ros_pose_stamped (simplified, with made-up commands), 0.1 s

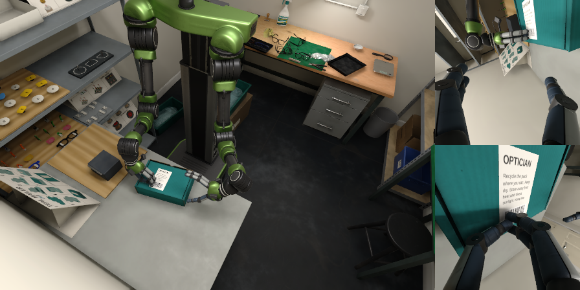R 540 86 893, 1 67 -75, -30 71 63, 0, tips 0 0 144, 12 6 147, -12 4 147. L 516 299 1012, 29 -95 -13, 39 25 -89, 126, tips 0 75 145, 12 -74 146, -12 -74 146. Base. Camera 907 581 1979, -55 -24 -80, -47 88 6
right_pose: {position: {x: 0.5395, y: 0.0859, z: 0.8932}, orientation: {x: -0.141, y: 0.924, z: 0.352, w: 0.058}}
right_gripper: {position: 0.0000}
right_thumb: {thumb_x: 0.0000, thumb_y: 0.0001, thumb_z: 0.1437}
right_index: {index_x: 0.0115, index_y: 0.0060, index_z: 0.1474}
right_middle: {middle_x: -0.0115, middle_y: 0.0038, middle_z: 0.1470}
left_pose: {position: {x: 0.5160, y: 0.2992, z: 1.0121}, orientation: {x: 0.060, y: 0.751, z: -0.611, w: 0.244}}
left_gripper: {position: 0.1261}
left_thumb: {thumb_x: 0.0000, thumb_y: 0.0751, thumb_z: 0.1452}
left_index: {index_x: 0.0115, index_y: -0.0738, index_z: 0.1464}
left_middle: {middle_x: -0.0115, middle_y: -0.0739, middle_z: 0.1461}
base: {forward: 0.0000, left: 0.0000, turn_left: 0.000}

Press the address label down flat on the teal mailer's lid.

right_pose: {position: {x: 0.5397, y: 0.0860, z: 0.8888}, orientation: {x: -0.141, y: 0.925, z: 0.349, w: 0.059}}
right_thumb: {thumb_x: 0.0000, thumb_y: 0.0021, thumb_z: 0.1431}
right_index: {index_x: 0.0115, index_y: -0.0023, index_z: 0.1447}
right_middle: {middle_x: -0.0115, middle_y: -0.0021, middle_z: 0.1445}
left_pose: {position: {x: 0.5171, y: 0.2993, z: 1.0117}, orientation: {x: 0.059, y: 0.751, z: -0.611, w: 0.244}}
left_thumb: {thumb_x: 0.0000, thumb_y: 0.0754, thumb_z: 0.1451}
left_index: {index_x: 0.0115, index_y: -0.0737, index_z: 0.1465}
left_middle: {middle_x: -0.0115, middle_y: -0.0738, middle_z: 0.1462}
base: {forward: 0.0002, left: -0.0001, turn_left: 0.000}
